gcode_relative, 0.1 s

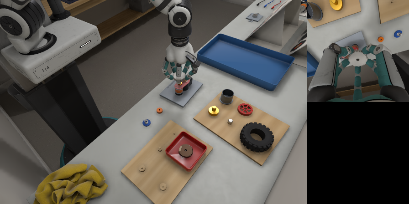R 522 284 144, 0 0 -100, -97 -23 0, 47, tips 0 -32 147, 30 -9 146, 18 25 146, -18 25 147, -30 -10 147. Camera 849 -212 680, -46 46 -76, 78 62 -9

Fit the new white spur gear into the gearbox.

G91 G1 X-3.6 Y15.6 Z-0.6 A0.1 B0.0 C1.2 S31.5
